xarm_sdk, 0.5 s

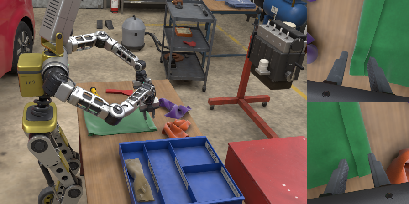R 544 -46 70, 15 21 -97, 99 0 15, 36. L 558 171 69, 14 -20 -97, -99 0 -14, 35. Base. Camera 96 -1705 1130, 24 84 -49, 97 -23 7
right.set_servo_cartesian([543.6, -45.7, 69.7, 170.9, -11.7, 92.0])
right.set_gripper_position(276)
left.set_servo_cartesian([558.0, 171.0, 69.3, -171.7, -11.3, -91.4])
left.set_gripper_position(273)
base.move(0.0, 0.0, 0.0)

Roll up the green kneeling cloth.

right.set_servo_cartesian([566.4, -46.9, 50.7, 176.3, -10.3, 91.0])
right.set_gripper_position(214)
left.set_servo_cartesian([568.8, 166.7, 47.3, -180.4, -7.7, -90.0])
left.set_gripper_position(203)
